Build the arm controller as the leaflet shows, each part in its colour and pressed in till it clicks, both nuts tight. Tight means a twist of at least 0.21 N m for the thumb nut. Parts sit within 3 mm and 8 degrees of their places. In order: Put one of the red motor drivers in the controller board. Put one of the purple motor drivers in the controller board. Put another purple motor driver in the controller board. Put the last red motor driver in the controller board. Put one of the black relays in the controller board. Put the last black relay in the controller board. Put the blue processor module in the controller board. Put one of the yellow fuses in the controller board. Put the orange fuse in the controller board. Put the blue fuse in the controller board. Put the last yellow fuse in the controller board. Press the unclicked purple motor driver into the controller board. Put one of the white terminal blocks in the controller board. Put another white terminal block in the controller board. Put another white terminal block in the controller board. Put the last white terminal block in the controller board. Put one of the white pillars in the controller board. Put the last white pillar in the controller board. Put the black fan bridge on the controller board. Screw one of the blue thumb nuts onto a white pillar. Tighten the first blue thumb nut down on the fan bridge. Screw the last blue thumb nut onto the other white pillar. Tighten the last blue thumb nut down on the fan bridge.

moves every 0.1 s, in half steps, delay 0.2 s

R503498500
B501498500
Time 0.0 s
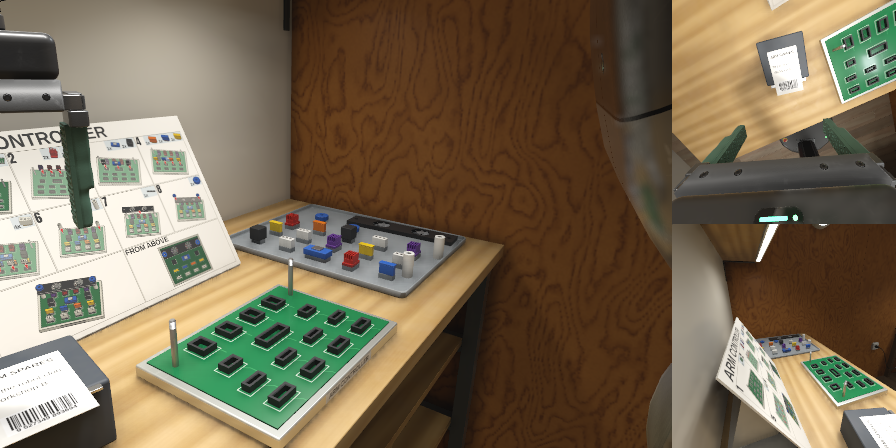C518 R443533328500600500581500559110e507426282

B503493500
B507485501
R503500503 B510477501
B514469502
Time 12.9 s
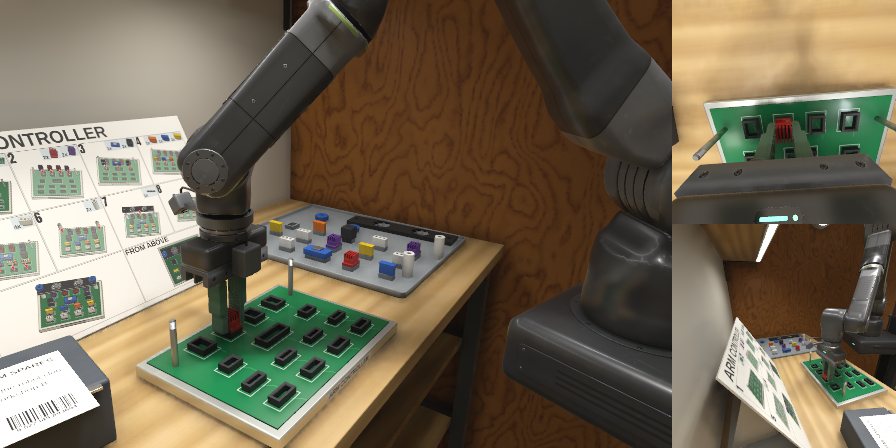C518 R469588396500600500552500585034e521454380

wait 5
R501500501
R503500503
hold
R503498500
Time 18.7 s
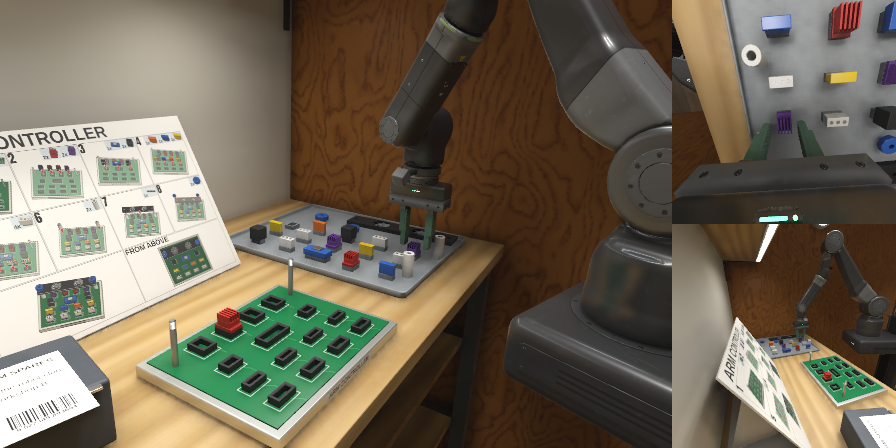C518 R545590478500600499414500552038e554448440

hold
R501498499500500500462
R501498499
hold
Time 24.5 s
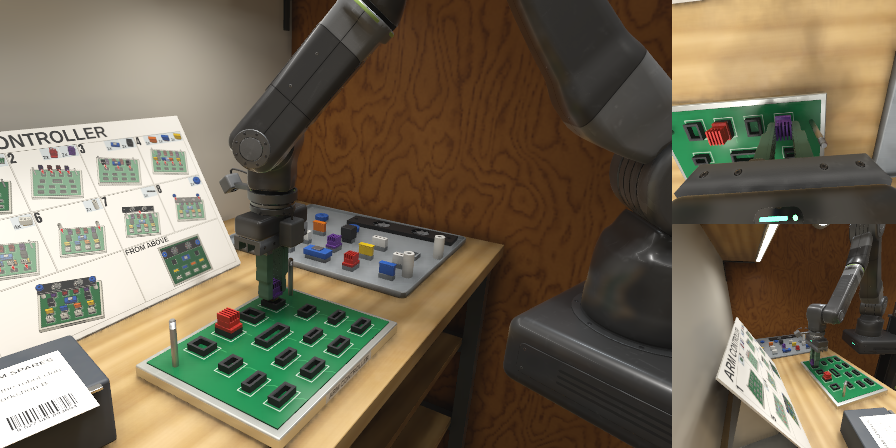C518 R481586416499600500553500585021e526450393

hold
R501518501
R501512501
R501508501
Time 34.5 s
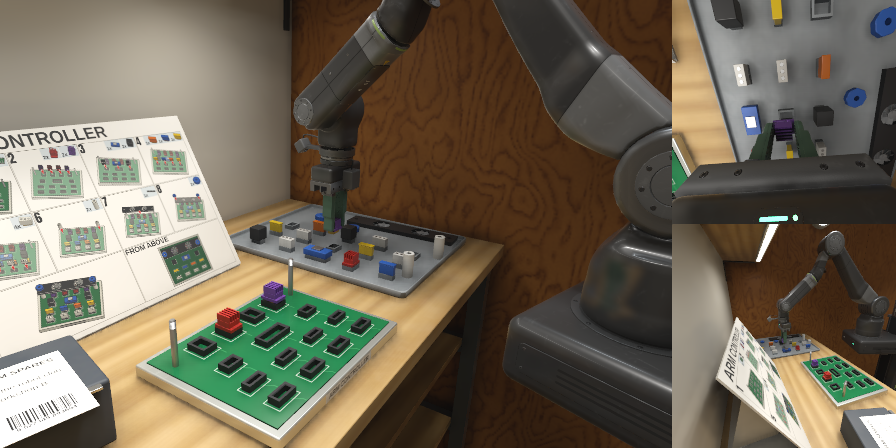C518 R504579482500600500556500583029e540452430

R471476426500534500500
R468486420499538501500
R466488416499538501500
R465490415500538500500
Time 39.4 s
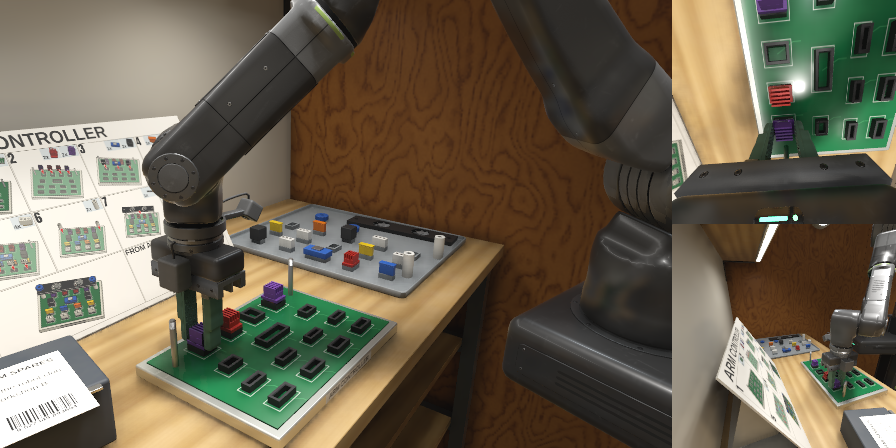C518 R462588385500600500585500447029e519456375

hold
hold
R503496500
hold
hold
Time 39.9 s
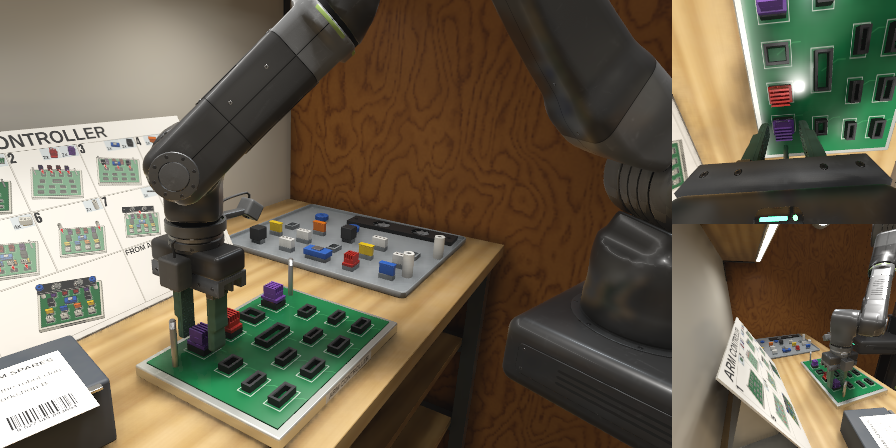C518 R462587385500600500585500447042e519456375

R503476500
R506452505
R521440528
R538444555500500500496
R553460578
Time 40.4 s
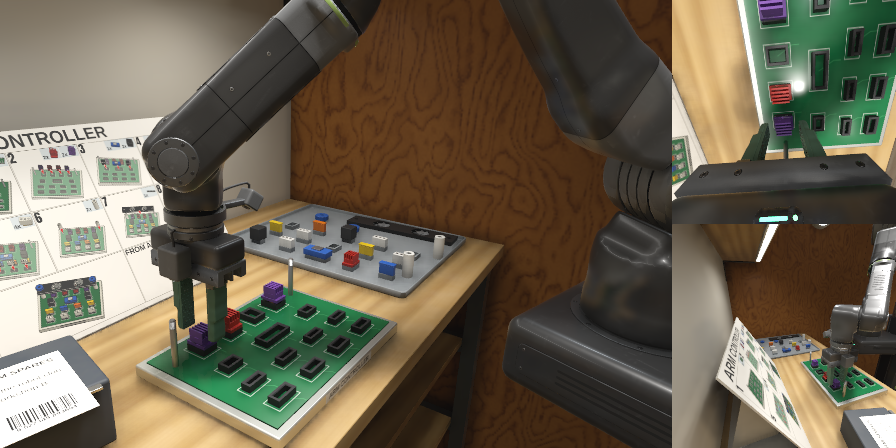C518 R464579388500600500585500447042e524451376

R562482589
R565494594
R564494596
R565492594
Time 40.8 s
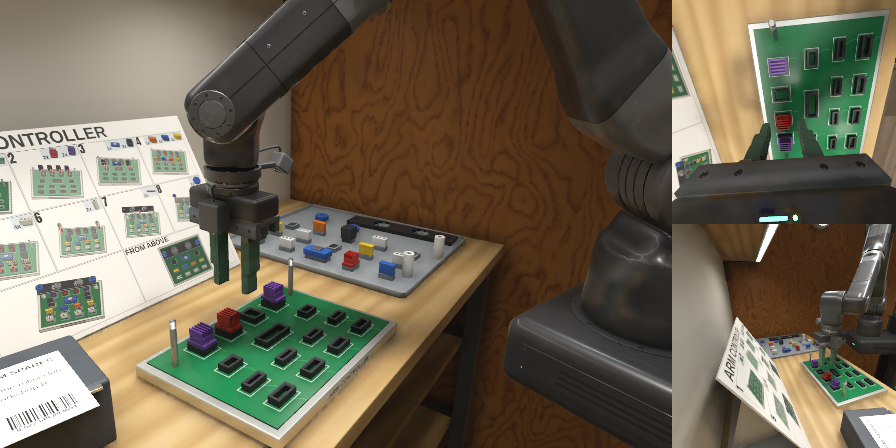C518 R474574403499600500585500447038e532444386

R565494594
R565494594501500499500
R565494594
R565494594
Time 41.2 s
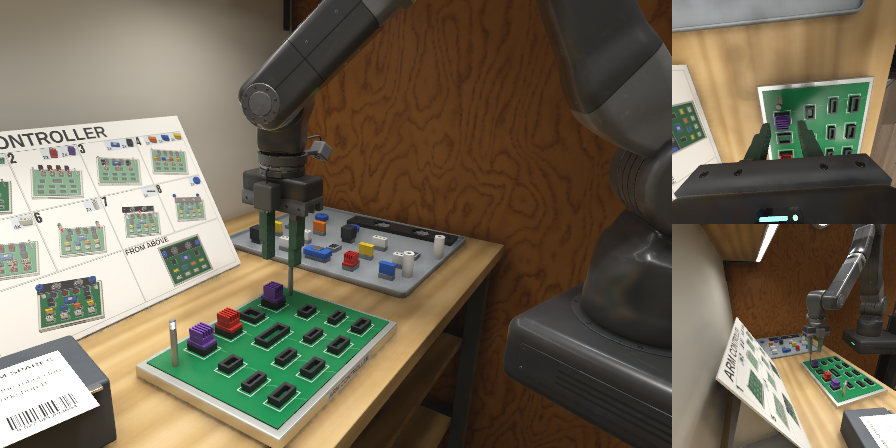C518 R487573423500600499585500447038e538441397

R566494596
R565492594
R563496593
R559518586
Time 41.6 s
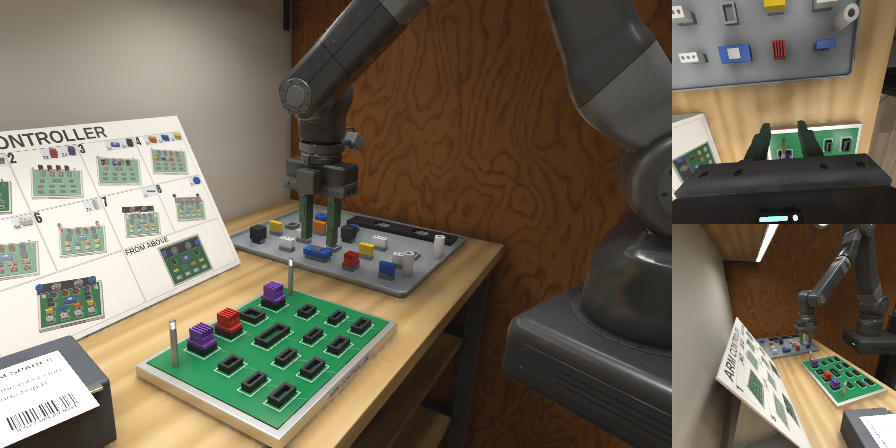C518 R501572444500600499585500447038e544439409

R552540576
R532554547
R515554519
R504534501
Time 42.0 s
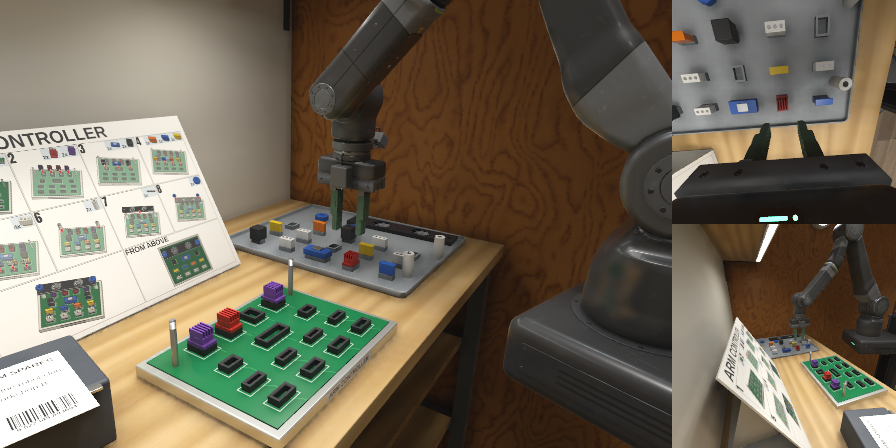C518 R512577461500600499585500447038e544444420

hold
hold
hold
R500516500
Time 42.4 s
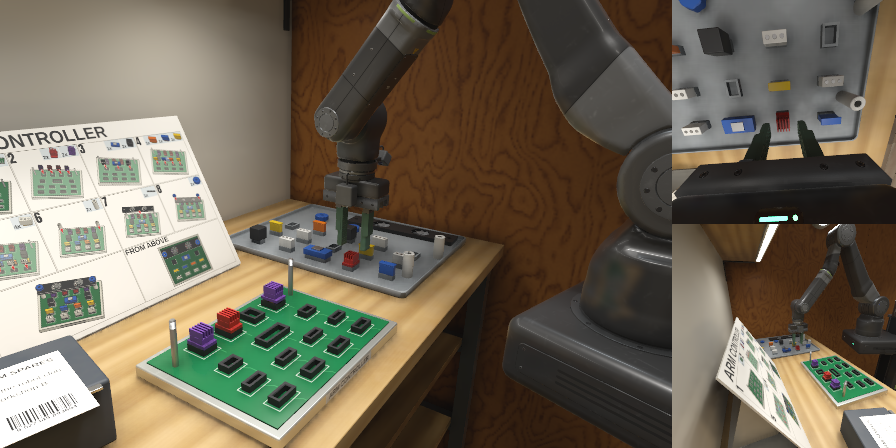C518 R513583462500600500585500447038e542446422

R499532499
R499538499
R500532497
R501520496
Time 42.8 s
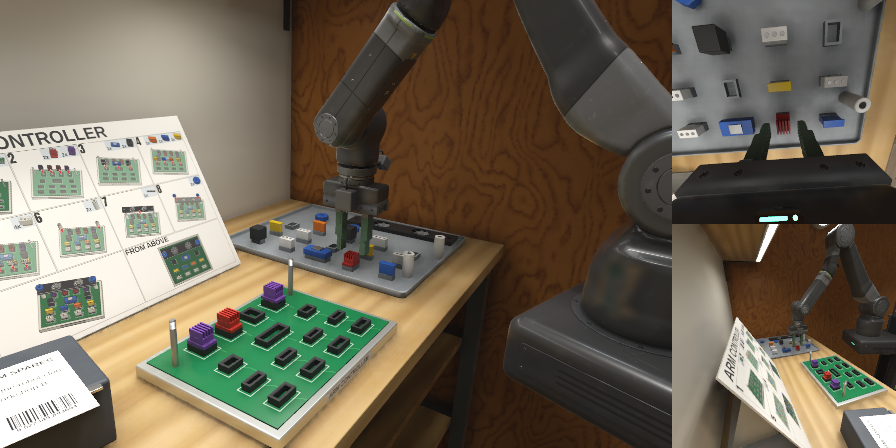C518 R513588462500600500585500447038e538450424

R501506499
hold
R503498500500502500462
hold
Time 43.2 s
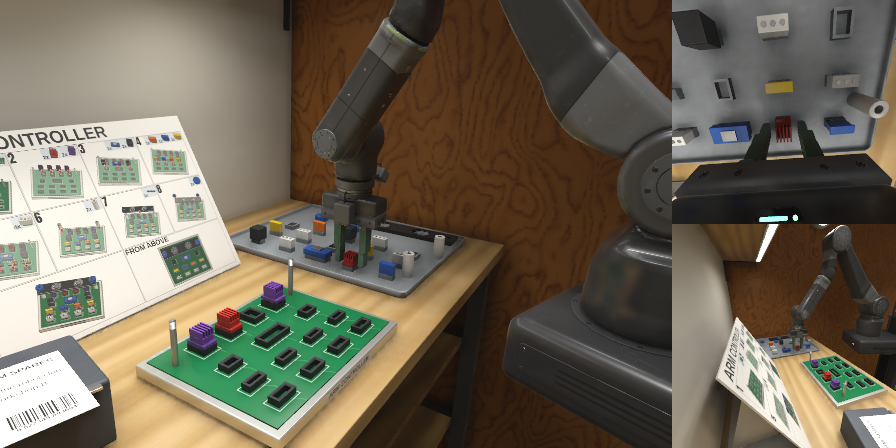C518 R513592462500600500585500447038e537451425

hold
hold
hold
hold
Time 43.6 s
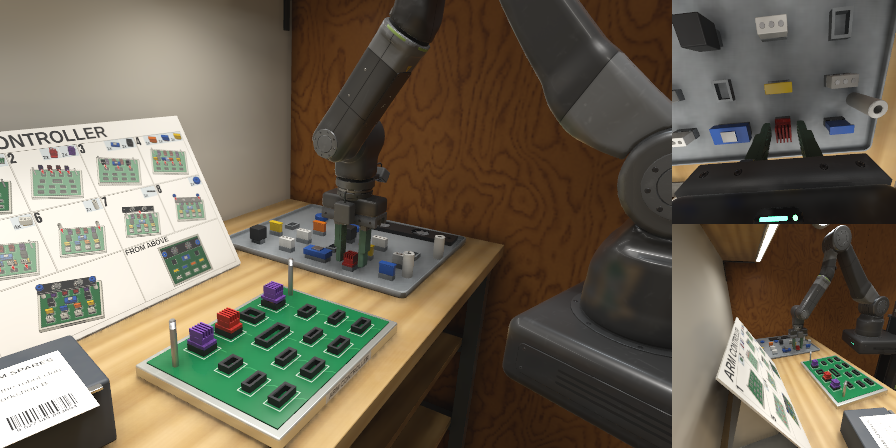C518 R513592462500600500584500446021e537451425

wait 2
R500486500
R500470497
R501450490
R502442480500496500500
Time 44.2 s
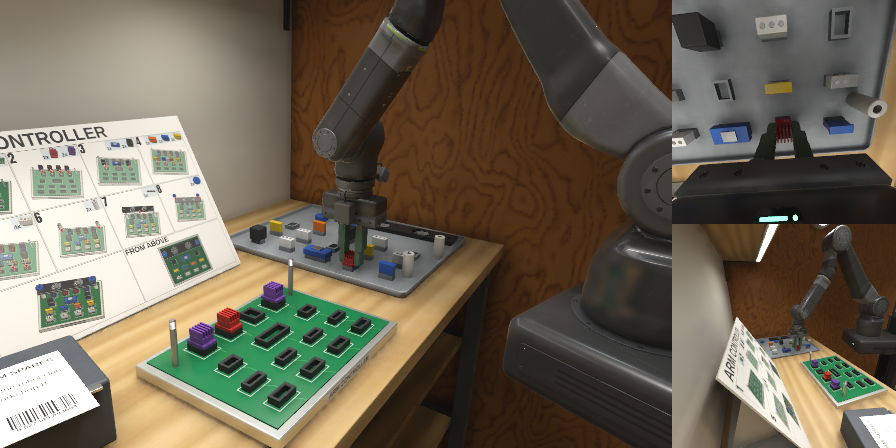C518 R512590462500600500584500446021e538449424

R503452467500482500500
R503470456500470500500
R501484443500464500500
R501490435500462500500
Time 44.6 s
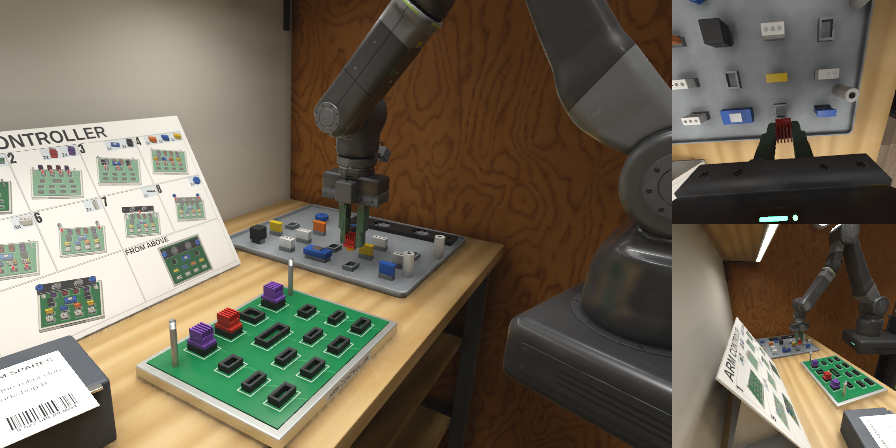C518 R513580457500600500589500454021e544442417

R501494432500460500500
R504494432500460500500
R500494434499462501500
R495494438499462501500
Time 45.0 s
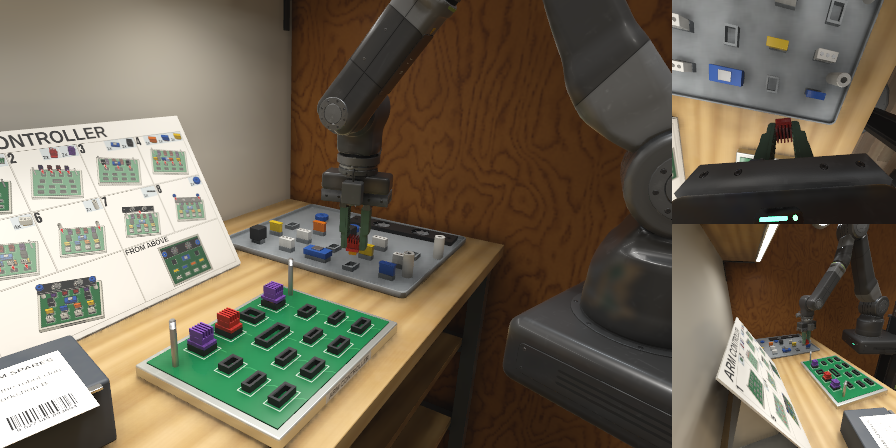C518 R513578442500600501599500484021e545439408

R490496441500462500500
R484496444500462500500
R477496448499462499500
R472494451499462499500
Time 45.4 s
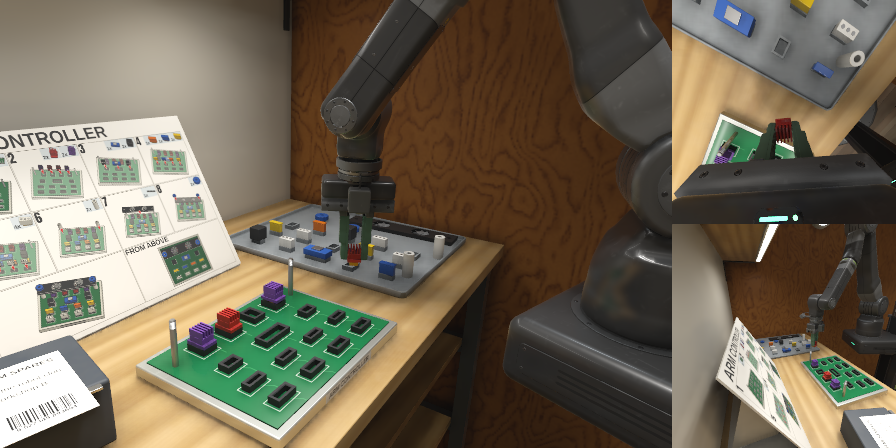C518 R511577430500600501600500509021e544437400

R465494456500462500500
R459494459499462501500
R454496462499462501500
R450496466500462500500
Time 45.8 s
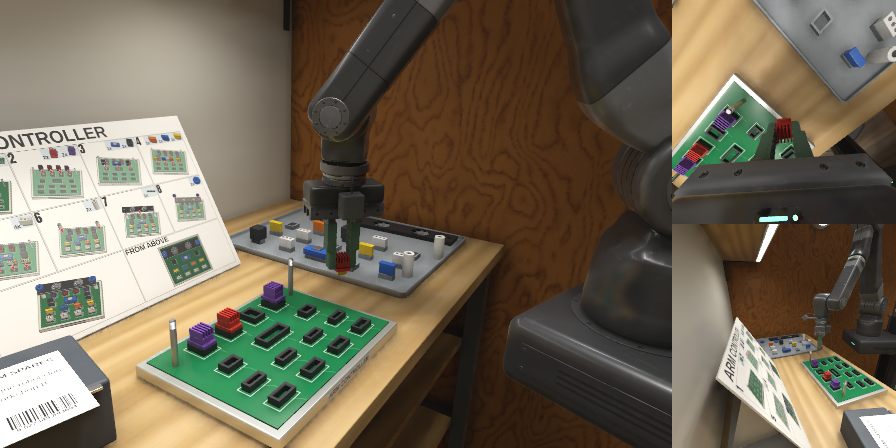C518 R504576420500600501593499537021e542437394

R443494471500462500500
R438494472499462501500
R438494472499462501500
R440496473500462500500
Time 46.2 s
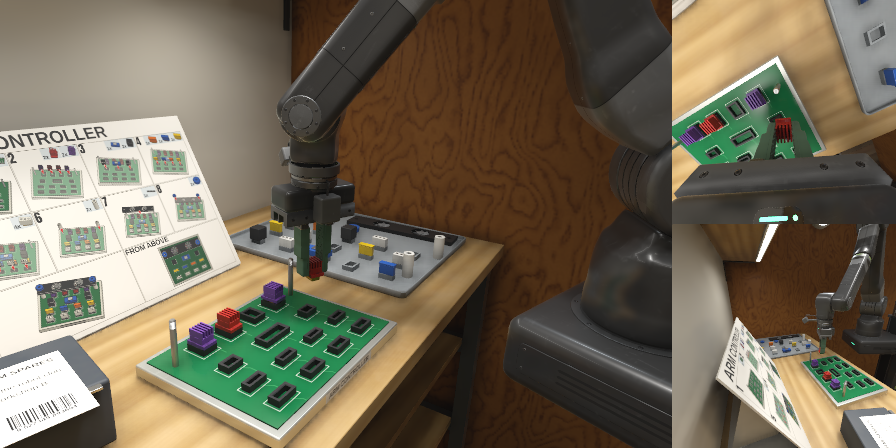C518 R492575413500600500579500562021e538440390

R444502475500462500500
R451510479500466500500
R467526485499478501500
R483540492
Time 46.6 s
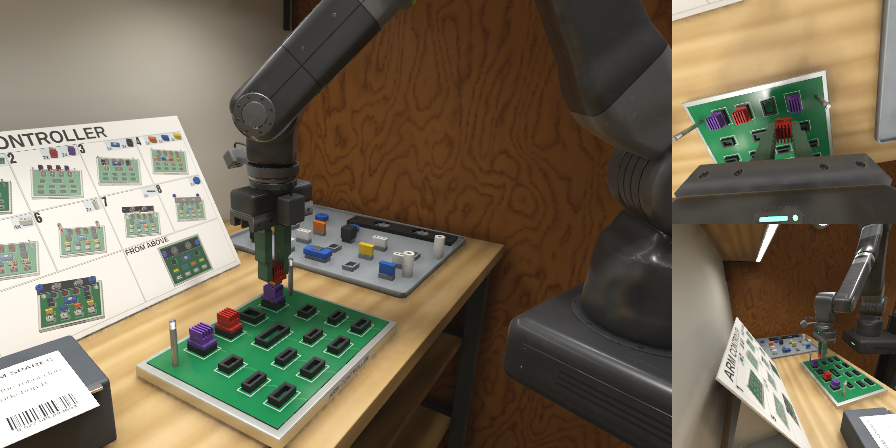C518 R479576407500600500559500581021e531444387

R494530497
R500510500
R503498500
hold
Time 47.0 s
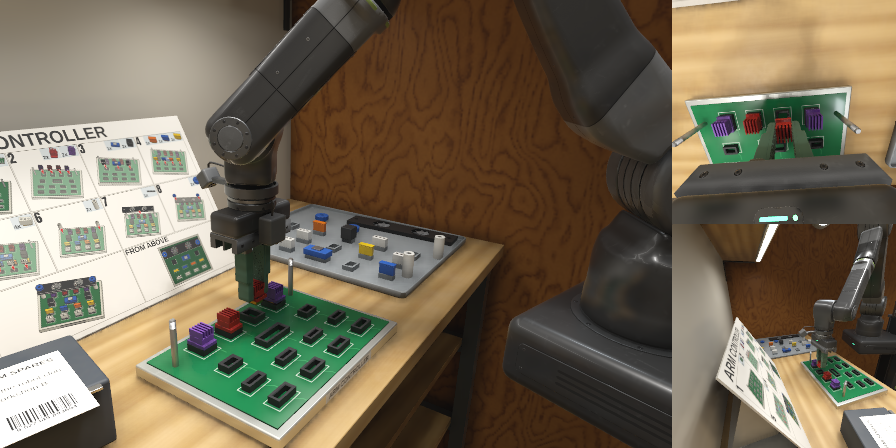C518 R475582406500600500553500585021e527448387

R503500500
R500512500
R499524499
R499524499
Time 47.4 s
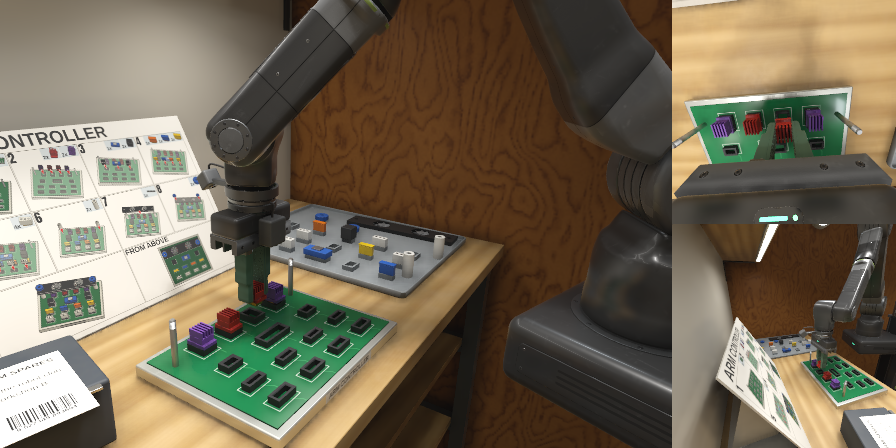C518 R475583406500600500553500585021e526449387

R503520500
R503518500
R503522500
hold
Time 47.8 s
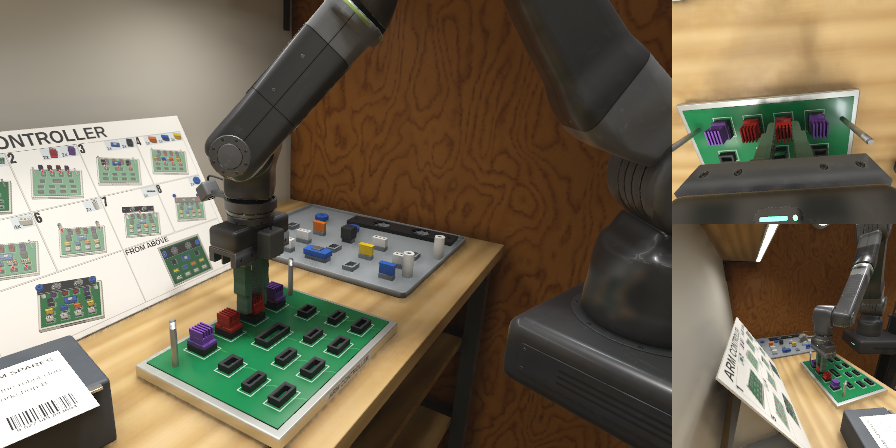C518 R475587406500600500553500585021e523451387

hold
R503506500
R503502500
R503498500
R503494500
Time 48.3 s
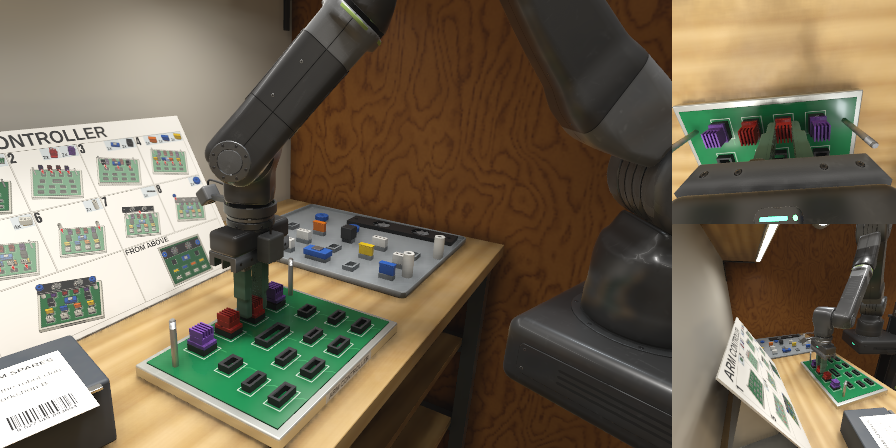C518 R475588406500600500553500585021e523452387

hold
hold
R503494500500500500513
hold
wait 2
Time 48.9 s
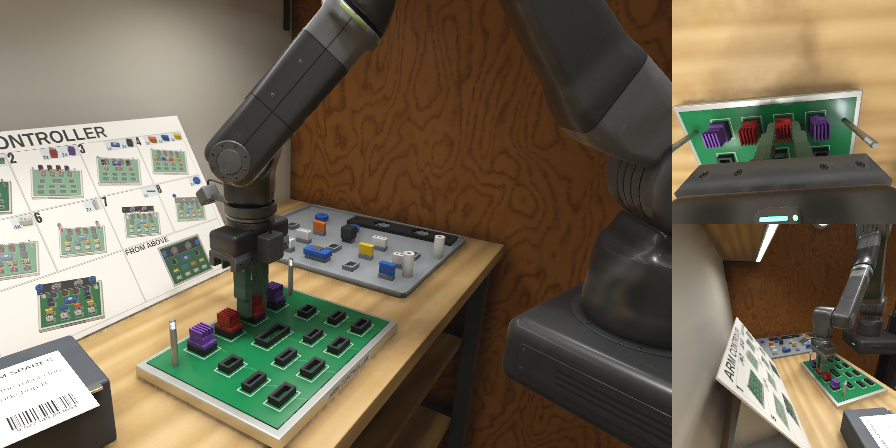C518 R475588406500600500553500585021e523452387

hold
hold
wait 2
R503478500
R504454501
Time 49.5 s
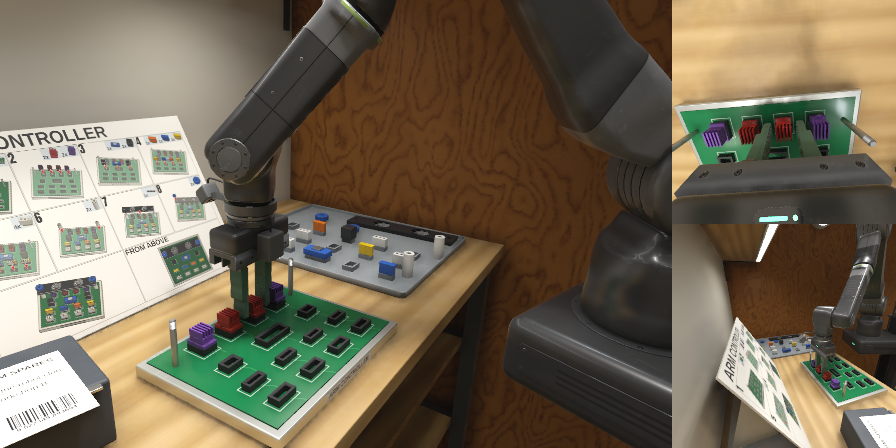C518 R475587406500600500553500585034e523452387

R510430515501502501500
R515424531500508500508
R521442545500520500500
R524468553500532500500
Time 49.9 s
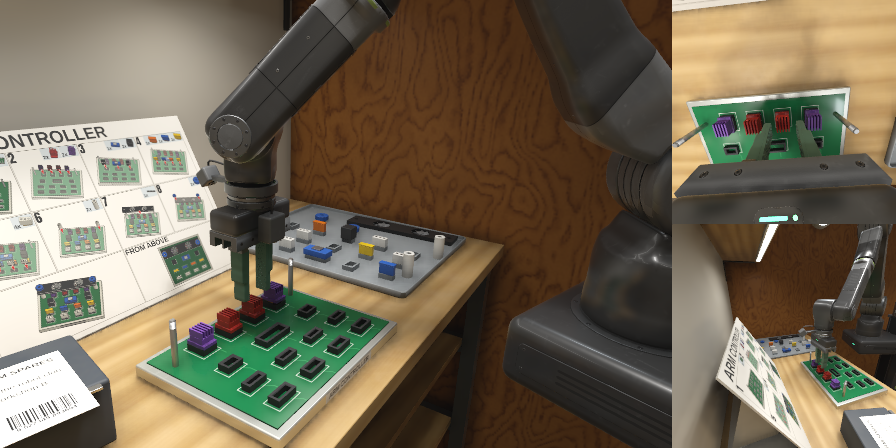C518 R476574409500600500555500583034e532444388

R529488563500538500500
R532496571500538500500
R533500575500538500500
R533502578500538500500
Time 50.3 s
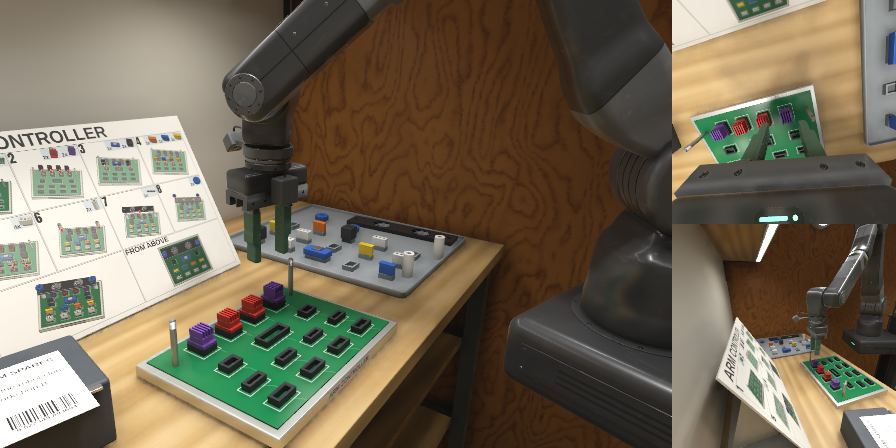C518 R481571420500600500572500569042e536442395

R533504578501538499500
R535504577501538499500
R533502575501538501500
R535502577501536501500
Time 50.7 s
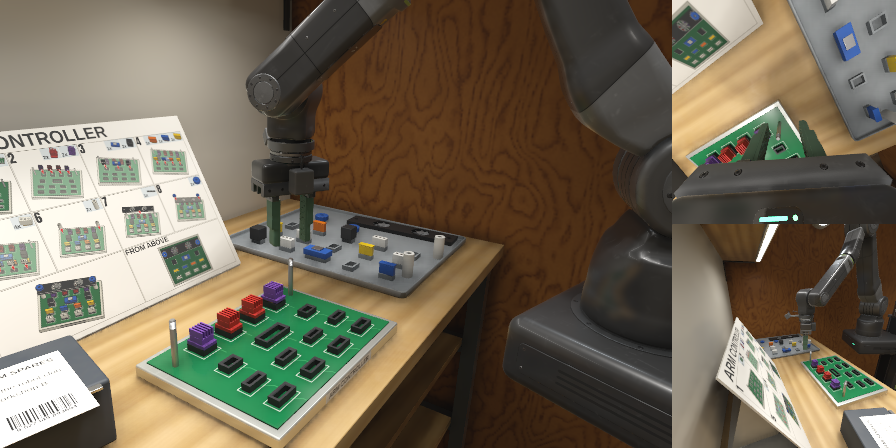C518 R488571437500600500589500546042e538442404

R536502575500536500500
R536502575500538500500
R533502575500538500500
R533502575501538499500
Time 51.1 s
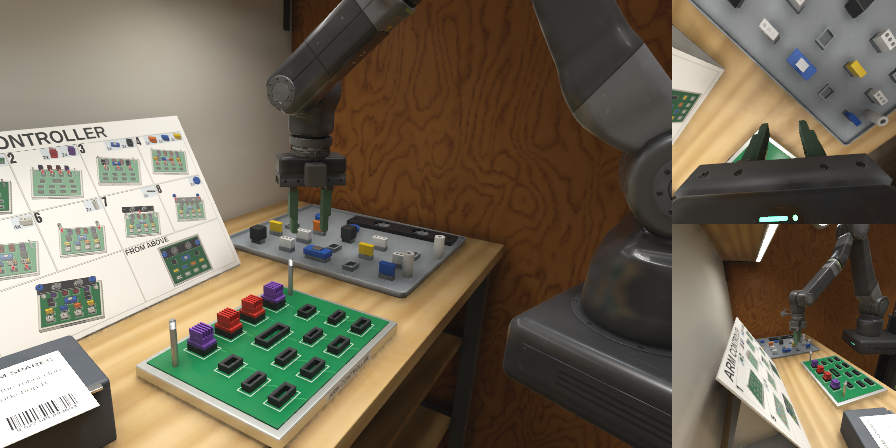C518 R495572453500600500598500520042e540443414

R535504577501538499500
R535504577501538501500
R535504577501538501500
R533502575500538500500
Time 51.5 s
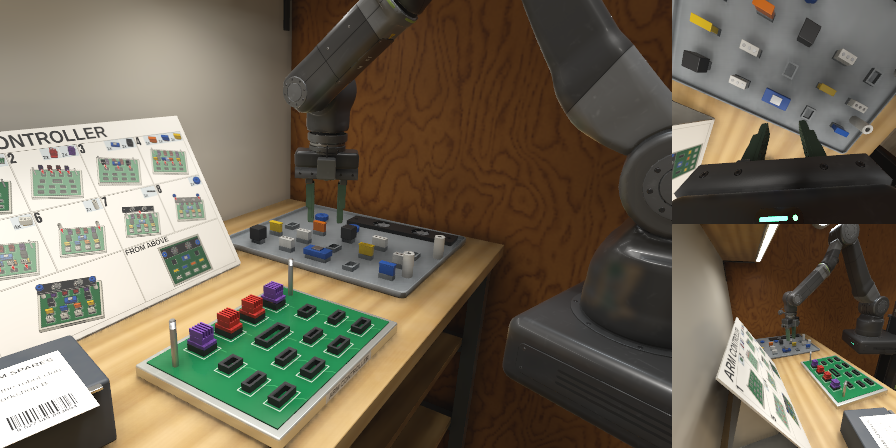C518 R501573470500600500600500492042e542446423

R533502575501538499500
R533504575501536499500
R532510568500536500500
R527520559500534500500
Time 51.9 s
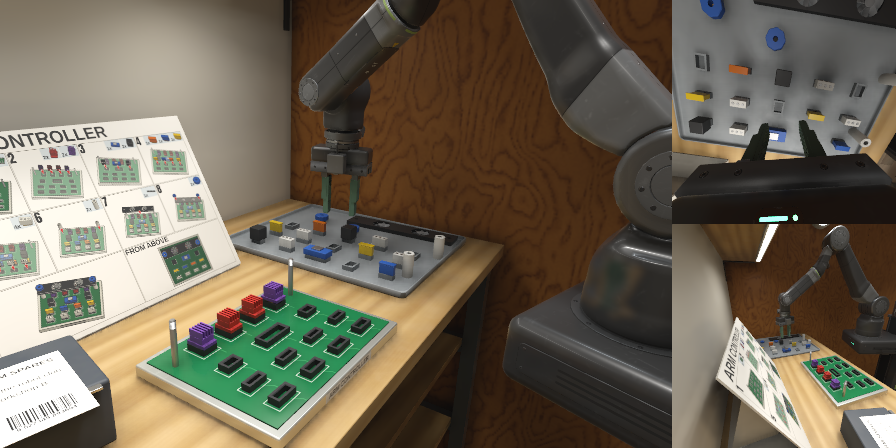C518 R508574486500600500593500464042e545450433

R518534539501520501500
R509544520
R503530506
R501510501501500499500
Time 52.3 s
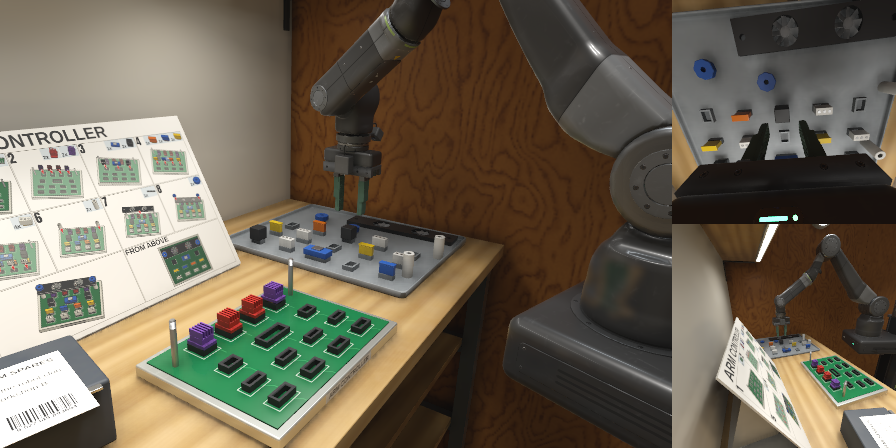C518 R513580497500600500585500447042e544456441

hold
hold
hold
hold
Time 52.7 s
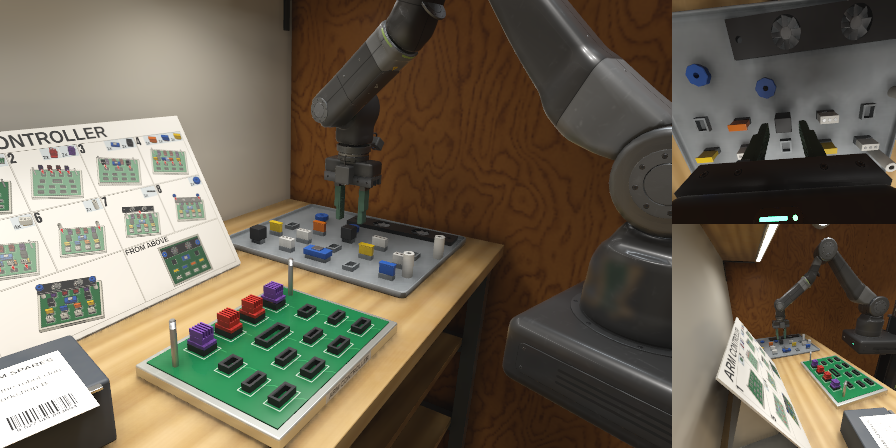C518 R513583498501600500585500447042e544457441

R500498497
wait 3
R500518497
R500536497
R500542497
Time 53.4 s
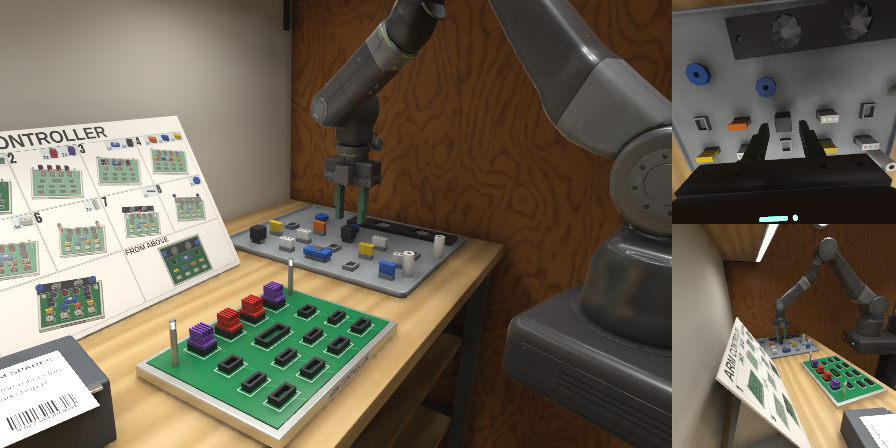C518 R513583498500600500585500447042e543457442

R500536497
R500522497
hold
hold
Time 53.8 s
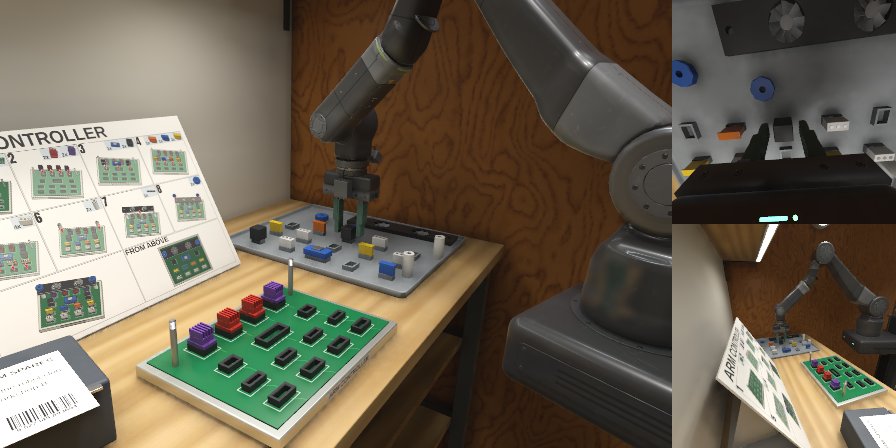C518 R513591497501600500585499447042e540462444

R501498499500500500460
R501498499500500500460
R501498499500500500460
hold
R501500499501500501470
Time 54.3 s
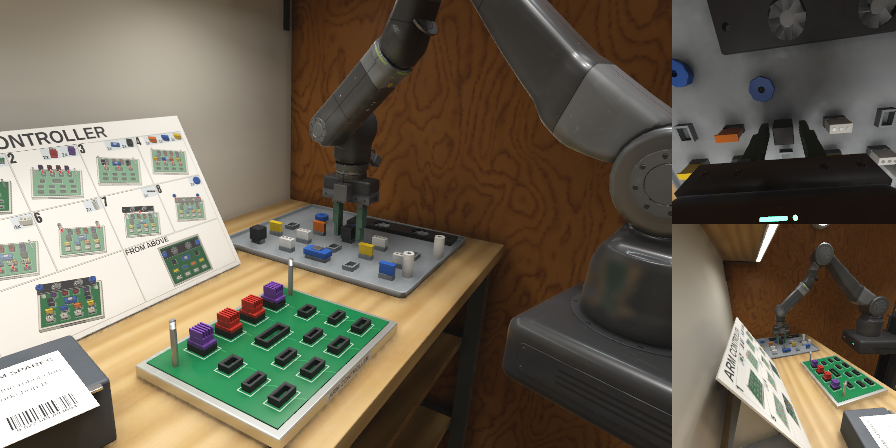C518 R513592497501600500585499447041e540462444

hold
hold
hold
hold
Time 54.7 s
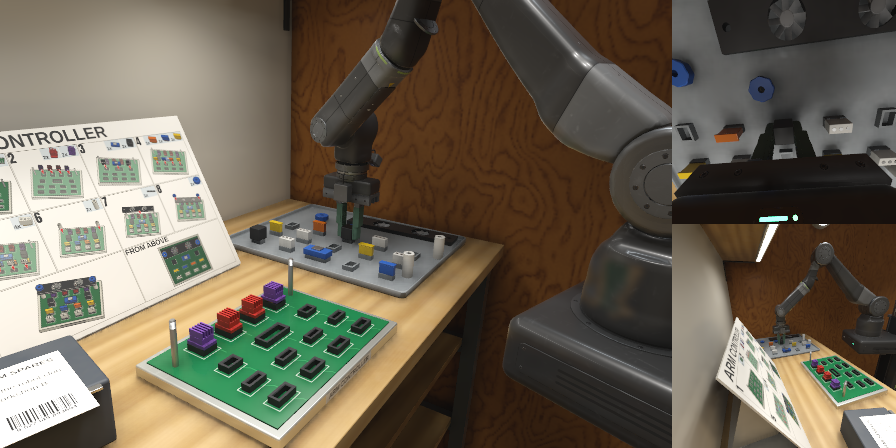C518 R513592497500600500585500447025e540462444

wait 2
R501486499
R500470497
R498450490
R495438479500498500500
R487444452499484499500
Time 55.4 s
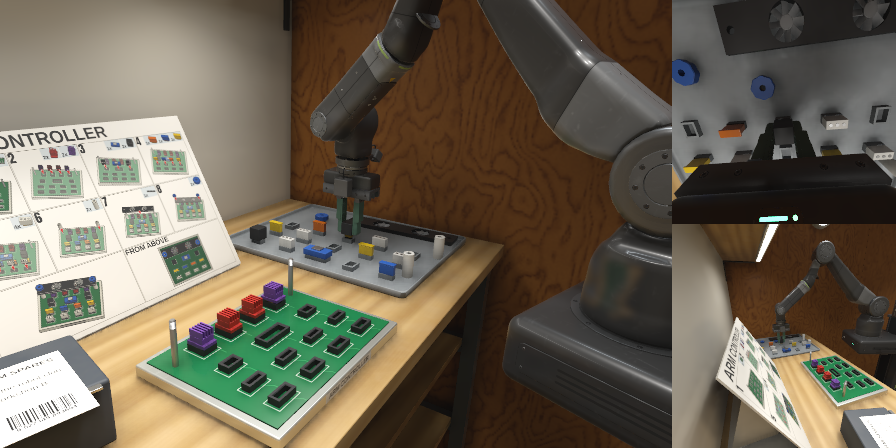C518 R512586496500600501585500447025e542458441

R478458427499470499500
R469472408500462500500
R469478399500462500500
R469482396499462501500
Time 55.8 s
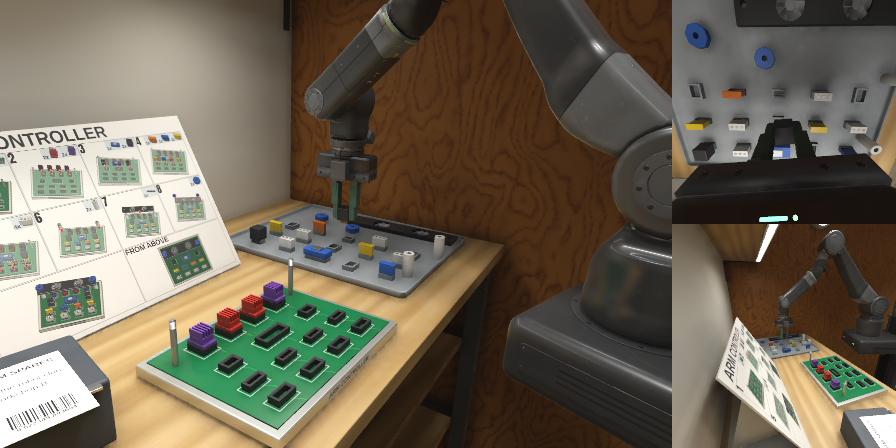C518 R508577483500600500593500464025e543450430

R469482396499462501500
R467482398500462500500
R469482396499462499500
R469482396497462500500
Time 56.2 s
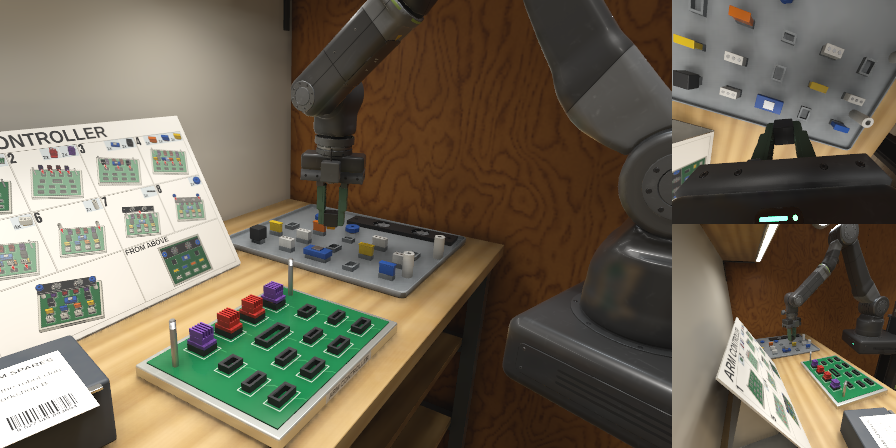C518 R501573461500600501600500491025e542443417

R469482396499462501500
R469482396500462500500
R469482396500462500500
R467482398499462501500
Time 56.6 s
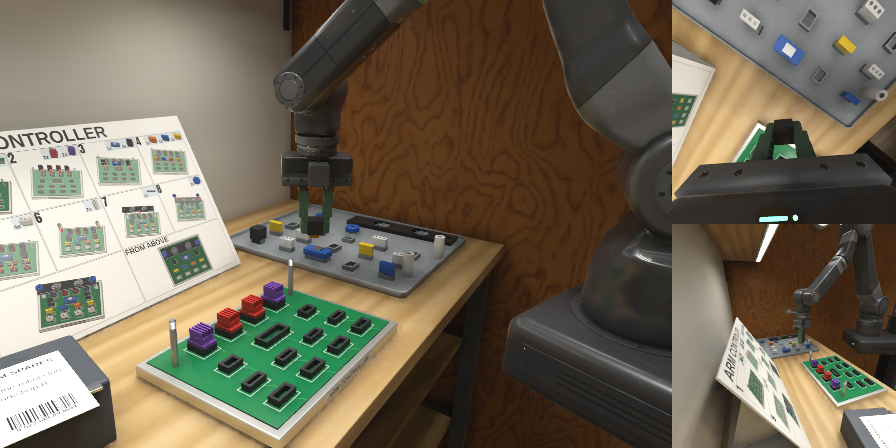C518 R494570438500600501598500520025e542439403

R467482398497462500500
R469482396499462499500
R469480396500460500500
R470480398499460501500
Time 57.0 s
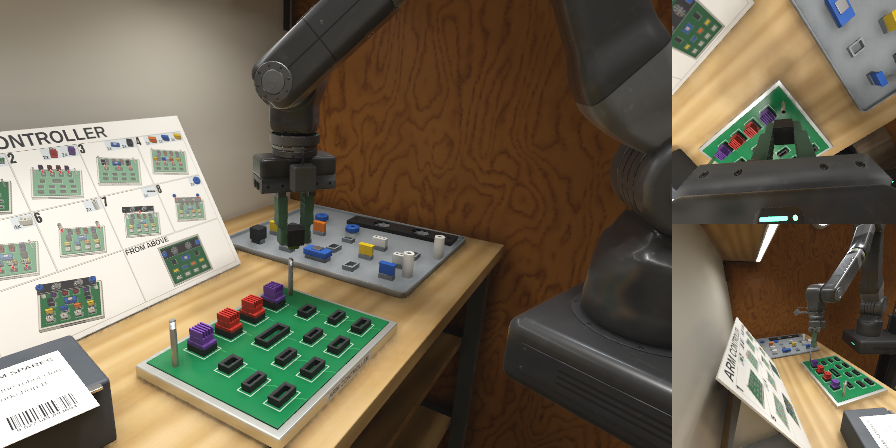C518 R486566416501600501589499546025e542437391

R469482399499462501500
R469484399499462501500
R470488400497462500500
R473500412499464499500
